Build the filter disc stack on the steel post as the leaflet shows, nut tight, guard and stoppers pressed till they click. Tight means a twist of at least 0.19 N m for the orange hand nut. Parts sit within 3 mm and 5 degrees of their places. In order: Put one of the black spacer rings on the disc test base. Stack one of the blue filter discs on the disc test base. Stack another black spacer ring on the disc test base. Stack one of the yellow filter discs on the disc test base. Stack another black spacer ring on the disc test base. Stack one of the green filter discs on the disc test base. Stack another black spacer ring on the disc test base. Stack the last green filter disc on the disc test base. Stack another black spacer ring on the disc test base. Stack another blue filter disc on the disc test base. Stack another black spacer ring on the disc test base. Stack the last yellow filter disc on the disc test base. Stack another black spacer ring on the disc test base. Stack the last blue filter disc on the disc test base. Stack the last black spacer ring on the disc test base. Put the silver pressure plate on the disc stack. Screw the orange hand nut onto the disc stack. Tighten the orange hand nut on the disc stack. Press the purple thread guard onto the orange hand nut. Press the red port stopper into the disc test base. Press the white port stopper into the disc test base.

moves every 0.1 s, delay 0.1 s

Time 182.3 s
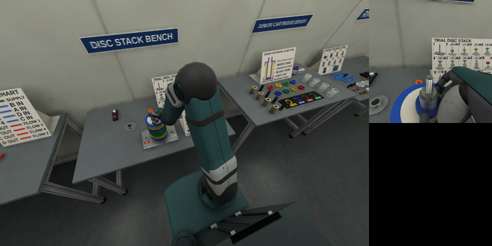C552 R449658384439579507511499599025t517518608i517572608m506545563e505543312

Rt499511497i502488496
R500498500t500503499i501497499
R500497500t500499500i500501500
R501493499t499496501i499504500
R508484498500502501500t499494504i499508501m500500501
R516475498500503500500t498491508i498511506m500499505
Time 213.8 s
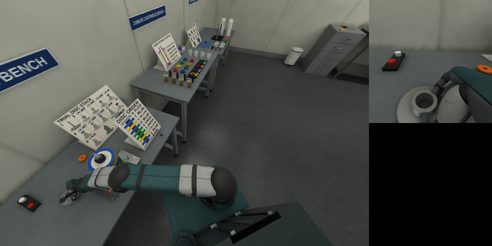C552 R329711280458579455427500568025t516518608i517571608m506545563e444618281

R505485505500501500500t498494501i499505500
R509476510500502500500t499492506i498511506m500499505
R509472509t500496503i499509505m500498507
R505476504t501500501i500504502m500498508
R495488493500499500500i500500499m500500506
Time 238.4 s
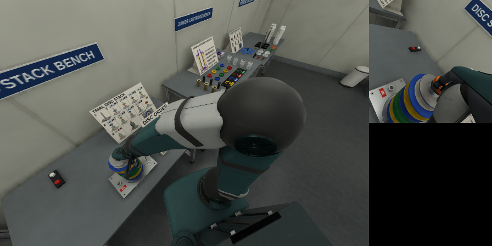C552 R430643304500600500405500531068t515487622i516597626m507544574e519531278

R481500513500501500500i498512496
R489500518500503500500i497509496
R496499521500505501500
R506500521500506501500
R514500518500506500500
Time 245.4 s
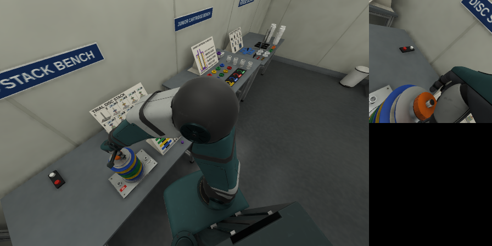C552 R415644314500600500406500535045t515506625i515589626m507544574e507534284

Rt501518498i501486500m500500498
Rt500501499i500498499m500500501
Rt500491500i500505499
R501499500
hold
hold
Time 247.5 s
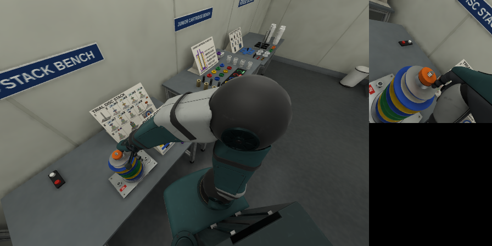C552 R430645315500600500409500541064t515491624i515598626m507544575e516532281

R467499498500496500500t501532501i502477503
R473499494501496500500t501527499i502477502m500500497
R478500492500496500500t502526496i504474499m500500497
R485500492500497500500t499486499i501514498m500500502
Ri500513495m500500502
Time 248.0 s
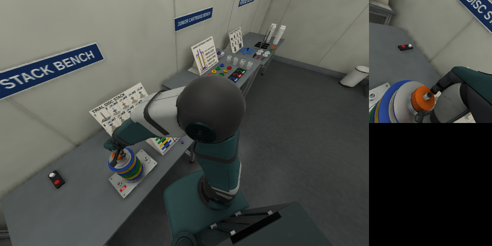C552 R417644315501600500407501537020t514524625i515575629m507544570e507534283

R497500496t502481499i500513495
Rt501493499i500500497m500500502
Rt500499499i500498500
R500499499502498500500t500502500
R500499499504494499500
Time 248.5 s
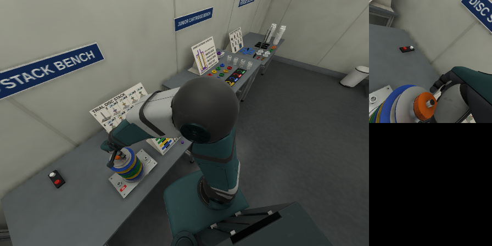C552 R415644314500600500406500535044t515506624i515587625m507544574e507534283

R500500499506490498500
R500500499508488498500
R500500498509487498500
R500500498510486498500
R500501498510486499500
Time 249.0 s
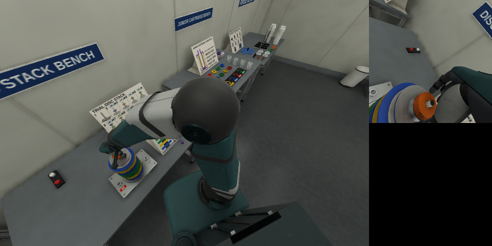C552 R415644314502599514401500516042t515507624i515586625m507544574e507534283

R500501498510487499500
R501500498509488500500
R501500498508490500500
R501500498505493500500
R500500499
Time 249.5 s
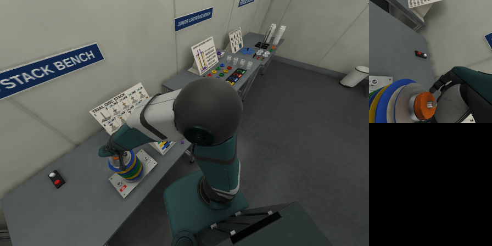C552 R415644313498595530400500495042t515507624i515586625m507544574e507534282

R500500500501499500500
Rt500504500i500494500
Rt500511500i500487500
Rt500511500i500488500
Rt500510500i500488500
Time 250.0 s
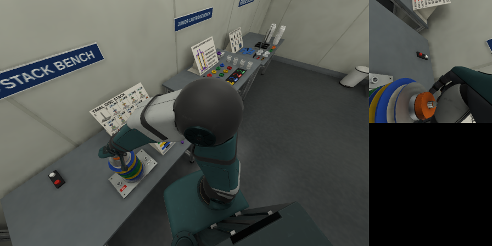C552 R416644313498595531400500493035t515511624i515580625m507544574e507534282

Rt500509500i500499500
Rt500500499i500497500
Rt501509498i502487497m500500498
Rt502518496i503476494m500500497
R500500500499501500500t502521495i503475493m500500497
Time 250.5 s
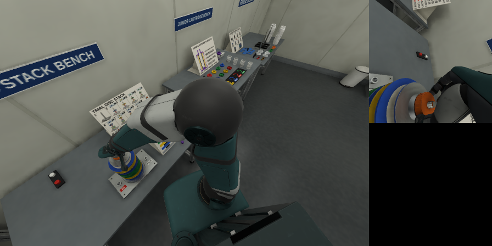C552 R415644313498595531400500493023t515520624i515572625m507544572e508534282

R500499501495506500500t502525494i503473492m500500497
R500499501491511500500m500500497
R501499502489514500500m500500497
R501499502489515501500m500500497
R501499503489516502500
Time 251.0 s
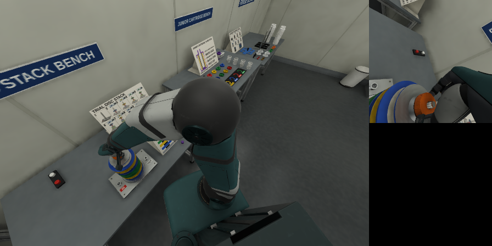C552 R415644313502599517401500512022t514520624i514571625m507544568e507534283

R501499503489516502500t503525493m500500497
R501500502489516503500
R502500502490516504500m500500497
R502499502490516504500
R502500502490516504500
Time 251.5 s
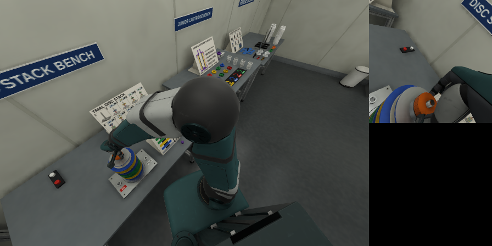C552 R415644314498600497408499540022t514521624i514572625m507544564e507534284

R502500502490516505500m500501499
R502500502490516506500
R502500502490516506500
R503500501491515507500
R503500501491515508500
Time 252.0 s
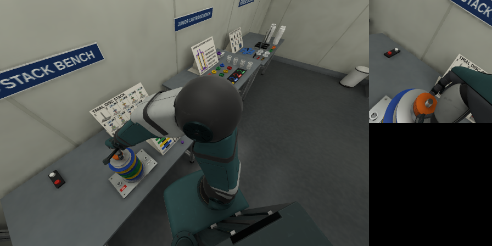C552 R416644314485597482423500564022t515521624i514572625m507545563e508534284

R503501501491515509500
R503501501492512508500
R503500500494510506500
R502500500496506504500
hold
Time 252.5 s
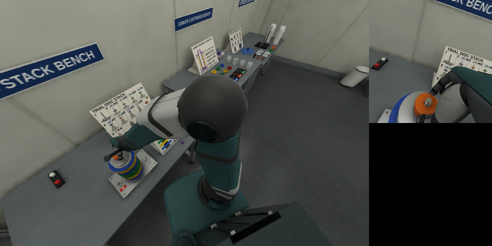C552 R416644314469591475437500578022t513521624i514572625m507545563e509534283

hold
Rt504519496i503478494
Rt501507499i501491499
R500500500503496497500t500499500i500501500
R500500500506491494500t500497500i500503500
R499500499508487492500t500495500i500504500
R498499499509485491500t501486500i501514500m500499505
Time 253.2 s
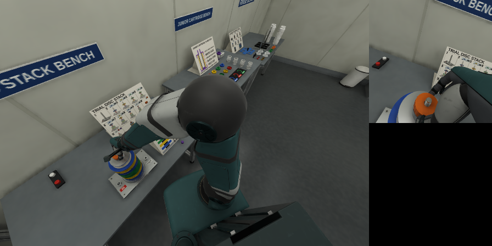C552 R416644314475594477431500572026t513518624i514575626m507545563e509534284

R498499499509485492500t502489500m500498507
R498499498509485492500i501507499m500498507
R498499498510484493500t501499500m499500506
R498499498510484494500i500499500m499501504
R499500498510484495500m500501503
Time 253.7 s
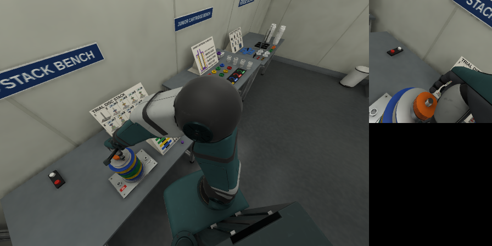C552 R416644314494599490413500550042t515507624i515586625m506543572e507534284

R499500498510484495500
R499500497510484496500
R499500497510484497500
R500500498511484497500
R500500498511484498500
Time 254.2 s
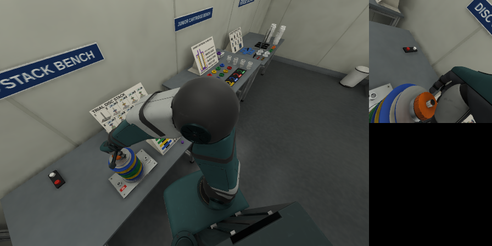C552 R415644314502600509403500523042t515507624i515586625m506544574e507534283

R500500497511484499500
R500500497511485499500
R500500498510487500500
R501500498508490500500
R501500499505494500500
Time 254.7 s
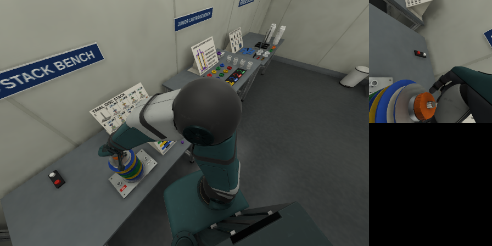C552 R415644313499596528400499497042t515507624i515586625m506544574e507534282

hold
hold
Rt500506500i500494500
Rt500512500i500488500
Rt500512500i500488500
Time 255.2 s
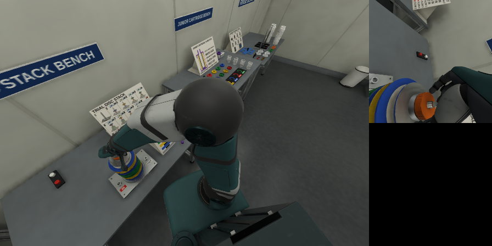C552 R416644313498595531400500493037t515510624i515583626m506544574e508534282

Rt500510500i500488500
Rt500508500i500494500
Rt501501500i501495499
Rt501511497i502485496m500500498
Rt502521495i503476493m500500497
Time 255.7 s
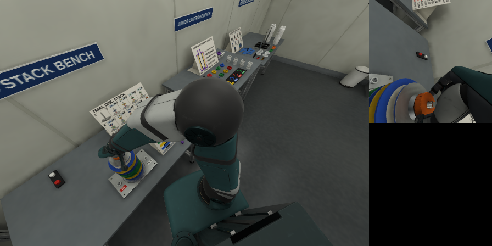C552 R415644313498595531400500493023t515519624i515573625m506544573e508534282

R500500500499501500500t502523494i503475493m500500497
R500500500495506500500t501526493i503473492m500500497
R500499501491511500500m500500497
R500499502489514500500t503525493m500500497
R501499503489516501500m500500497
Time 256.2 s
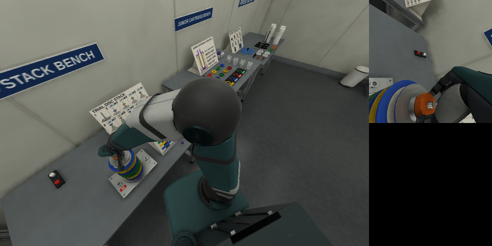C552 R415644313501598521400500506022t512520624i514571625m507544568e507534283

R501499504489516502500
R501499503489516502500m500500497
R502499503489516503500
R502500504489516503500t509526493m500500497
R503500504490516504500
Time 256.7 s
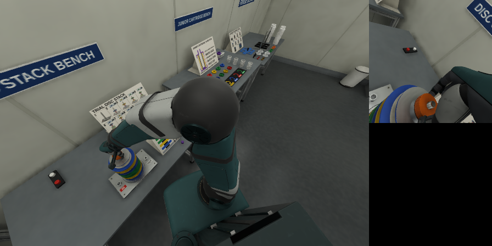C552 R415644313500600501406499534022t509520624i515571625m507544564e507534283

R503500504490517504500
R503500504490517505500t512526493i504475492m500501499
R504500504490517506500
R504500504490516506500
R504501503490516507500t514525494i502474492
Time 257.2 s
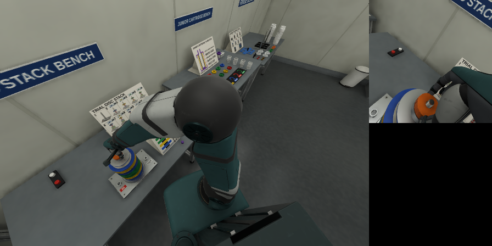C552 R415644313488598484419500559021t509521623i517572625m507545562e508534283

R504501503490516508500
R504501503491515509500
R504501503492513508500t517524494
R504501504493511507500t520524494
R504501504496507504500
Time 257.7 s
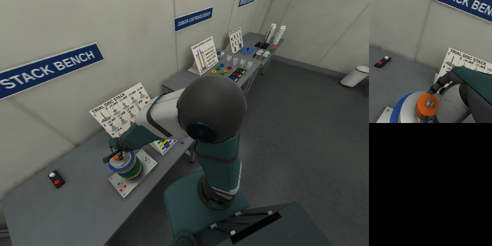C552 R415644313470592475435500576020t505523623i518572626m507545562e509534283

hold
Rt522524494i500472491
hold
Rt516518497i500477494
Rt506506500i500492499
R504498505t500499500i501501500
R506484507499503500500t500497500i501503500
R511471510500504500500t501500500i500499500
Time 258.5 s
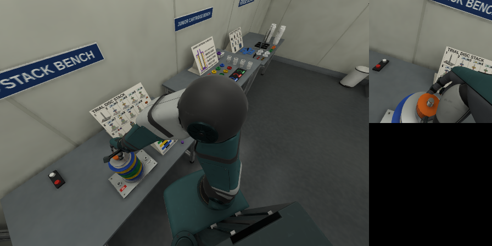C552 R416643313469592474436500577023t505521623i518575626m507545562e511533283

R521474515501503499500t500498500i500500499
R529490519503503496500t504492501i499506500m500499505
R535509524503503493500t506490501i498508499m500498507
R539522527503503492500t507495501i498503500m500499509
R541529528504502491500t505499501
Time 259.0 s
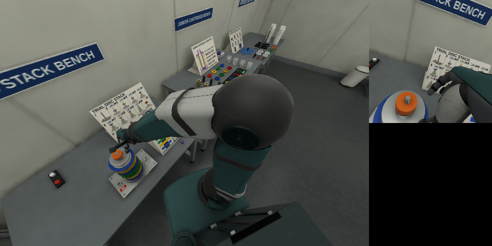C552 R429638322473594479441501581033t510513624i517581626m507543568e521531280

R540532529504502490500t504504501i499496500m500501505
R540533529503502490500t503509499i500494499m500500502
R539533529502502490500t501505500i499496500m500500502
R540534530502503491500t501505499i500495499m499500500
R540534531501504492500t501511498i501488498m500500497
